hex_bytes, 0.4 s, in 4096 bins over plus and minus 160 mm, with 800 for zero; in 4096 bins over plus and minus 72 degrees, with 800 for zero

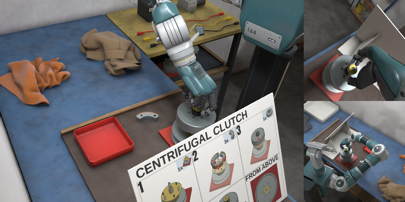R 167 580 654, 0 100 1, 75 1 -66, 39, tips 15 20 124, 23 74 125, 6 73 125, -10 41 64, -22 39 57. Base. Camera 743, 4 66 75, 100 -6 0

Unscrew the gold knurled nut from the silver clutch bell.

8058177FA7F3800A619898008008008008008008008008008007F280580B800815800800800
